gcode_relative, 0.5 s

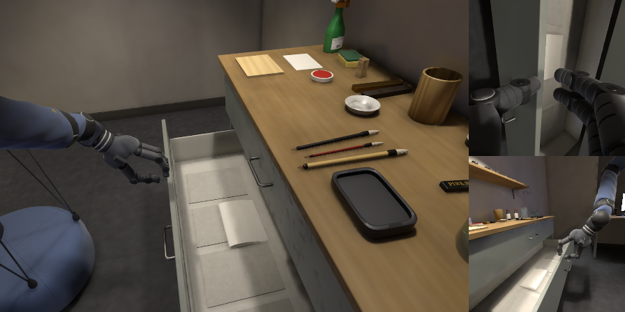R 666 -218 271, 65 -1 -76, 76 0 65, 18, tips 0 -20 176, 15 19 177, -15 21 178. Camera 738 -970 890, 17 77 -61, 97 -23 -2

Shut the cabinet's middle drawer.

G91 G1 X-36.0 Y-1.4 Z-67.2 A0.1 B-1.2 C-0.2 S20.0
